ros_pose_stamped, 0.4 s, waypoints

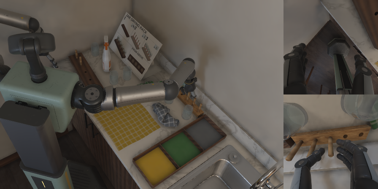R 537 -694 993, 21 -19 -96, 70 72 1, 31, tips 0 -25 145, 23 23 147, 0 23 147, -23 24 147. L 432 220 1095, 0 0 -100, 0 -100 0, 126, tips 0 76 145, 23 -74 147, 0 -74 147, -23 -74 147. Base. Camera -668 -554 2320, 64 9 -76, 22 -97 8
right_pose: {position: {x: 0.5370, y: -0.6936, z: 0.9931}, orientation: {x: 0.374, y: 0.917, z: -0.047, w: 0.131}}
right_gripper: {position: 0.0309}
right_thumb: {thumb_x: 0.0000, thumb_y: -0.0251, thumb_z: 0.1450}
right_index: {index_x: 0.0230, index_y: 0.0234, index_z: 0.1467}
right_middle: {middle_x: 0.0000, middle_y: 0.0235, middle_z: 0.1468}
right_ring: {ring_x: -0.0230, ring_y: 0.0235, ring_z: 0.1467}
left_pose: {position: {x: 0.4321, y: 0.2198, z: 1.0947}, orientation: {x: -1.000, y: 0.000, z: 0.001, w: 0.000}}
left_gripper: {position: 0.1261}
left_thumb: {thumb_x: 0.0000, thumb_y: 0.0757, thumb_z: 0.1449}
left_index: {index_x: 0.0230, index_y: -0.0741, index_z: 0.1465}
left_middle: {middle_x: 0.0000, middle_y: -0.0741, middle_z: 0.1465}
left_ring: {ring_x: -0.0230, ring_y: -0.0741, ring_z: 0.1465}
base: {forward: 0.0000, left: 0.0000, turn_left: 0.000}

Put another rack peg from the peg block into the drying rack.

right_pose: {position: {x: 0.5369, y: -0.6936, z: 0.9930}, orientation: {x: 0.374, y: 0.917, z: -0.047, w: 0.131}}
right_gripper: {position: 0.0177}
right_thumb: {thumb_x: 0.0000, thumb_y: -0.0178, thumb_z: 0.1450}
right_index: {index_x: 0.0230, index_y: 0.0159, index_z: 0.1467}
right_middle: {middle_x: 0.0000, middle_y: 0.0160, middle_z: 0.1468}
right_ring: {ring_x: -0.0230, ring_y: 0.0160, ring_z: 0.1467}
left_pose: {position: {x: 0.4322, y: 0.2198, z: 1.0947}, orientation: {x: -1.000, y: 0.000, z: 0.001, w: 0.000}}
